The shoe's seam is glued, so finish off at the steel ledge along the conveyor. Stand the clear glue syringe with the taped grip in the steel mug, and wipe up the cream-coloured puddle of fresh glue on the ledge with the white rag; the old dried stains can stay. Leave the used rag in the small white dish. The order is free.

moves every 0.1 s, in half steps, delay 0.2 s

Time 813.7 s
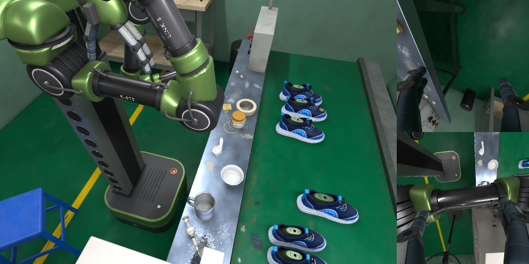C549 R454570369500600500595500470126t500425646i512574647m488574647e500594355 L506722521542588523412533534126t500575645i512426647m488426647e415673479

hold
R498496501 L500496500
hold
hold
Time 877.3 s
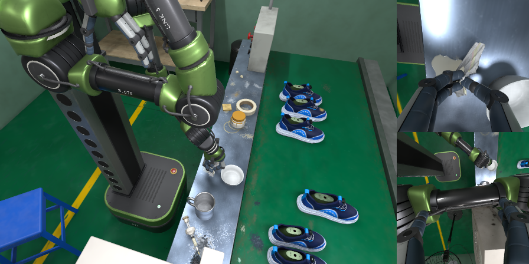C549 R454568369500600500595500470126t500425646i512574647m488574647e500592355 L513727388501600499595499470000t500505641i512494644m488494644e453673469

L498512593
L513514598
L525514594
L530514588
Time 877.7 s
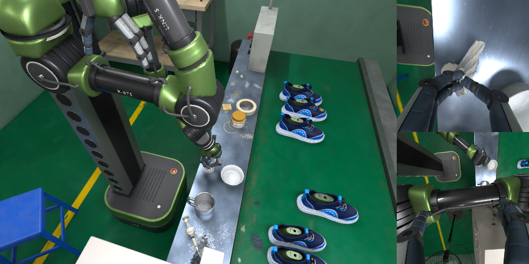C549 R453568368500600500595500470126t500425646i512574647m488574647e499592355 L512727397501600499595499470000t500505641i512494644m488494644e448674477

L531514578
L529514568
L521514553
L514514534
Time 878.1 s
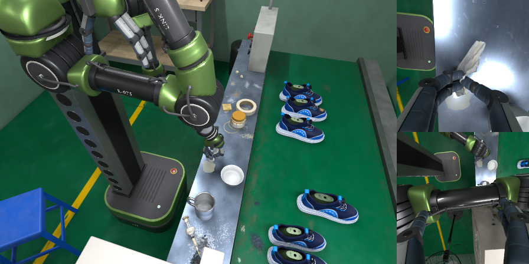C549 R453568369500600500595500470126t500425646i512574647m488574647e500592355 L516727409501600498595499470000t500505641i512494644m488494644e446675483

hold
hold
hold
hold
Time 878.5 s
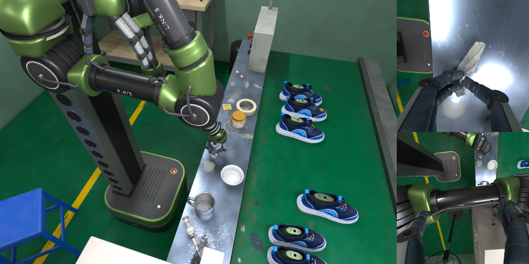C549 R453568369500600500595500470126t500425646i512574647m488574647e500592355 L519727413501600499595499470000t500505641i512494644m488494644e445675484

L499502506
L498504508i500511496
L498504508t500495497i500505498m500505498
Lt500508502i500493501m500492501
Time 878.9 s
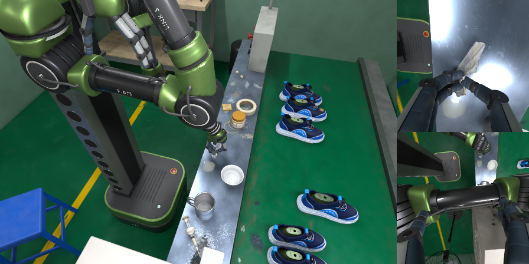C549 R453568369500600500595500470126t500425646i512574647m488574647e500592355 L519727413501600499595499470000t500505642i512494644m488494644e445675484

Lt500518504i500484503m500484503
Lt500520504i500482503m500482503
Lt500517503i500483503m500482503
Lt500513502i500486502m500485502
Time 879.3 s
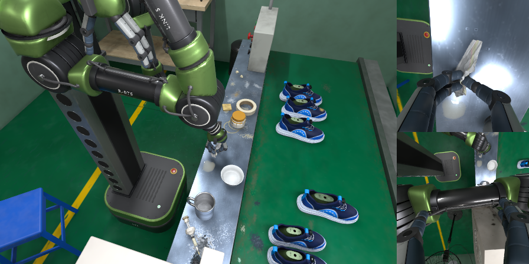C549 R454568369500600500595500470126t500425646i512574647m488574647e500592355 L519727414501600499595499470009t500514644i512487645m488487644e445675484

Li500489502m500488502
Lt500506501i500491502m500491502
Lt500502500i500495501m500495501
Lt500492498i500504500m500504500
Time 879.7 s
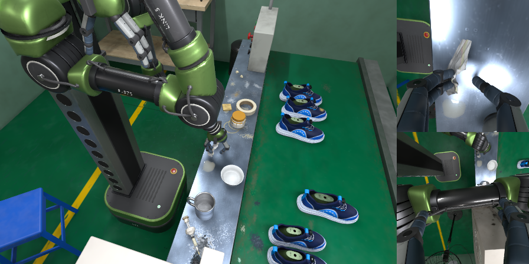C549 R453568369500600500595500470126t500425646i512574647m488574647e500592355 L519726414501600499595499470034t500527645i512476646m488475646e445675484

Lt500484496i500510498m500510498
Lt500479493i500515496m500515496
Lt500486495
Lt500510504i500493503m500493503
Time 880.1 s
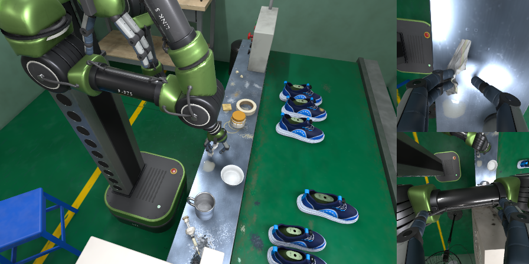C549 R453568369500600500595500470126t500425646i512574647m488574647e500592355 L519727414500600500595500470013t500514642i512483644m488483644e445675484

Li500487505m500487505
Li500485505m500485505
Lt500508502i500487504m500487504
L495506503t500506501i500488503m500489503
